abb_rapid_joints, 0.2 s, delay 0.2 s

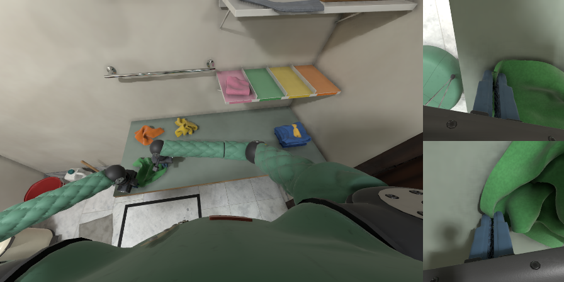R joints 43 8 -82 92 43 -85 84, 564 222 775, 1 8 -100, 8 99 8, 3. L joints 12 69 -56 121 44 -66 -51, 459 389 775, 7 -2 -100, 96 -26 7, 5. Torso joints 854. Base. Head -9 54. Camera 132 -4 1603, 57 -9 -82, -15 -99 1
T_ROB_R: MoveAbsJ [42.9,8.4,-82.3,91.5,43.4,-85.3,84.4], vmax, fine, tool0;
T_ROB_R: g_MoveTo 3.5;
T_ROB_L: MoveAbsJ [12.0,68.7,-55.6,121.3,44.0,-65.8,-51.2], vmax, fine, tool0;
T_ROB_L: g_MoveTo 4.9;
Set_torso [854.2];
Set_base [0.0,0.0,0.0];
Set_head [-8.6,54.4];

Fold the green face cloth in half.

T_ROB_R: MoveAbsJ [43.2,8.3,-81.4,92.6,43.9,-88.0,86.5], vmax, fine, tool0;
T_ROB_R: g_MoveTo 0.9;
T_ROB_L: MoveAbsJ [13.0,69.2,-55.2,122.8,45.5,-68.3,-50.6], vmax, fine, tool0;
T_ROB_L: g_MoveTo 3.5;
Set_head [-8.7,54.3];
